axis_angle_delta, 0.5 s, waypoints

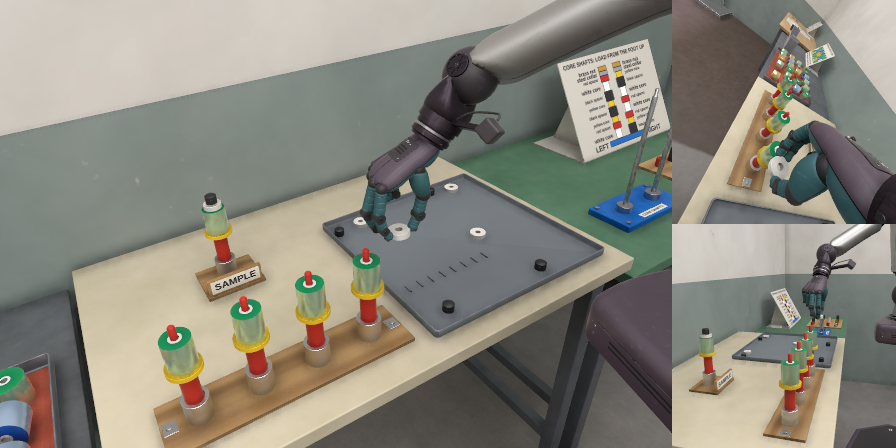R 290 401 220, 0 0 -100, -8 100 0, 27, tips 15 23 124, 24 65 125, 6 66 125, -10 43 57, -22 41 52. Base. Camera -308 597 628, 83 -14 -53, -21 -97 -7

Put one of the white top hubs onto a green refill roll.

position: -3.4 13.6 5.5; rotation: 0.23 0.05 -0.97 2.5; gripper: 1.3; thumb: 0.1 0.9 -0.1; index: -0.1 -0.5 -0.1; middle: 0.0 -0.4 -0.1; ring: 0.0 0.0 0.0; little: 0.0 0.1 -0.1
